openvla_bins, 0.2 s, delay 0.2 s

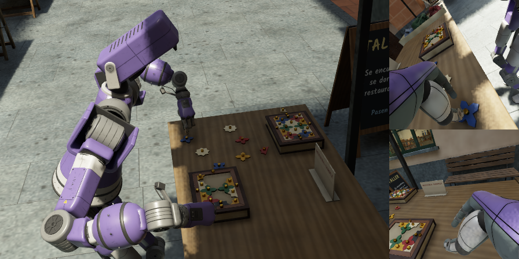R 22 242 1393, 4 24 97, 100 -9 -2, 15, tips 15 26 124, 15 68 125, 6 44 74, -10 40 66. L -38 1 2105, 9 86 51, -25 -48 84, 12, tips 15 -28 124, 15 -66 125, 7 -43 74, -10 -41 66. Base. Camera 1135, -9 -85 -51

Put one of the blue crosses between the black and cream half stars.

128 128 128 128 128 128 38 128 128 128 128 128 128 128 128 128 128 128 128 128 129 129 128 128 128 32 128 128 128 128 128 128 128 128 128 128 128 128 128 128 128
